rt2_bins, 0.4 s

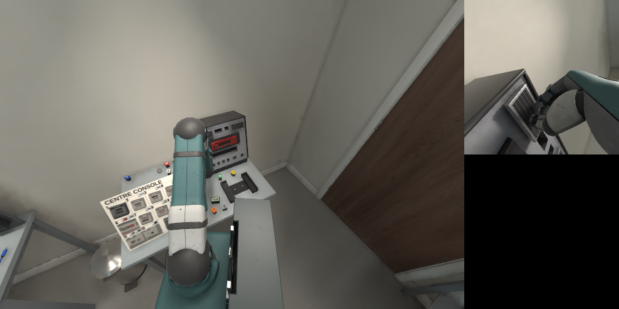R 147 -636 327, 3 -96 -29, 14 -28 95, 8, tips 16 36 123, 21 58 124, 4 59 124. Base. Head -86 45. Camera -55 91 902, 4 -71 -70, -100 -6 0

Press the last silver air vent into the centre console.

0 132 122 126 128 128 130 217 127 124 129 128 130 129 128 130 129 128 128 128 128 128
